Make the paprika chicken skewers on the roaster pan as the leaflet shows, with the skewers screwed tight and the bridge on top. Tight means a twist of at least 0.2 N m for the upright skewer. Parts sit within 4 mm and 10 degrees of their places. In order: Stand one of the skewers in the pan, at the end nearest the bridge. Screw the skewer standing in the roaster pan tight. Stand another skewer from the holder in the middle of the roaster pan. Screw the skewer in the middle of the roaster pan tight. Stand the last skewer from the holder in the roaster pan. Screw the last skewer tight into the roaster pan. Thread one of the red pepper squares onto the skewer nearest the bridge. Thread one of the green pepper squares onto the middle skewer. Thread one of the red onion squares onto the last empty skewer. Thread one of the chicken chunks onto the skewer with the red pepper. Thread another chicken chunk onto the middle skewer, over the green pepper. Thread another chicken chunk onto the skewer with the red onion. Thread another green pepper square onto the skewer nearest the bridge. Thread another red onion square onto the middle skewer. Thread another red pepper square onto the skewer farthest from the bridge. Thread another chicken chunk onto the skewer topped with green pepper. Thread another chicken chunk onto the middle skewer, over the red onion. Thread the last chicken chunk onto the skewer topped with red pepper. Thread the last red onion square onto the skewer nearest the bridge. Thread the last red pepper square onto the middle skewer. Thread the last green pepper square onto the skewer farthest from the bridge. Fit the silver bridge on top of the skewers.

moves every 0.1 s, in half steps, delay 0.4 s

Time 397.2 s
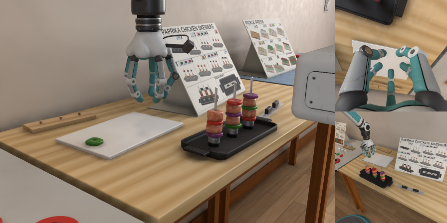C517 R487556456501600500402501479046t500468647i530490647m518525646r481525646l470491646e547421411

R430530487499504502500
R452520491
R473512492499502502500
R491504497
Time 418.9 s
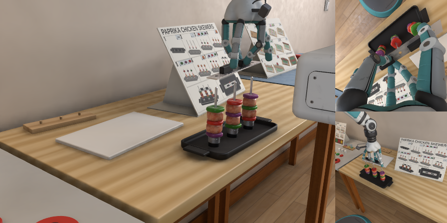C517 R547535472499600499424500566008t500488646i589471645m506509646r493510645l411471645e579406402

R504498501
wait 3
R503512499
R503526499
R503528499
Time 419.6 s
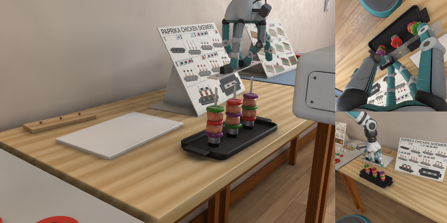C517 R547535472499600499424500566008t500488646i589471645m506509646r493510645l411471645e579406403

R501522498
R501518498
R503518499
R503518499
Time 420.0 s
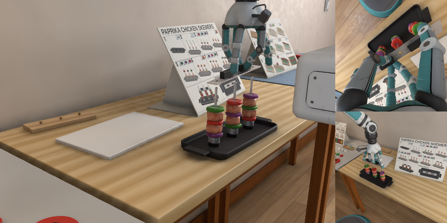C517 R547539472499600499424500566008t500488646i589471645m506509646r493510645l411471645e578407405

R503522499t500523483m493479486r506482489
R503536499
R503546499
R501542498
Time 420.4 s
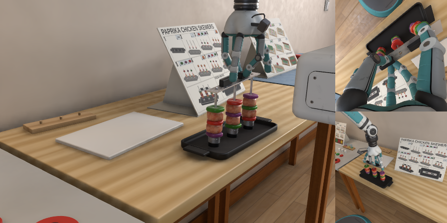C517 R547544472499600499424500566008t500488646i589471645m506509646r493510645l411471645e577408408

R501528498
hold
hold
R503498499502502501500
